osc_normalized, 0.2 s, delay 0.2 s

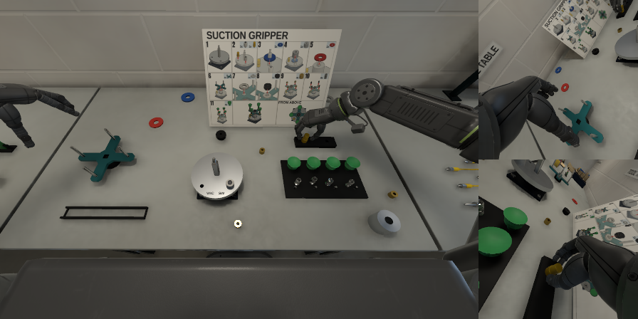R 507 -226 40, 0 0 -100, 26 97 0, 25, tips 13 20 105, 20 59 105, 5 58 105, -9 33 56, -18 33 50. L 382 397 222, 0 0 -100, -90 43 0, 81, tips 13 10 103, 18 -89 104, 3 -90 105, -11 -90 102, -24 -88 86. Base. Head 0 57. Camera 122 1 497, 54 0 -84, 0 -100 0

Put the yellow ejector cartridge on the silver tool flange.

[0.000, 0.000, 0.000, 0.000, 0.000, 0.000, 0.67, 0.000, 0.013, 0.000, 0.000, -0.015, 0.000, -0.001, -0.026, 0.000, 0.000, 0.000, 0.000, 0.000, 0.000, 0.000, 0.000, 0.000, 0.000, 0.000, 0.000, 0.000, -1.00, 0.000, 0.000, 0.000, 0.000, 0.000, 0.000, 0.000, 0.000, 0.000, 0.000, 0.000, 0.000, 0.000, 0.000, 0.000, 0.000, 0.000, 0.000, 0.000, 0.000]
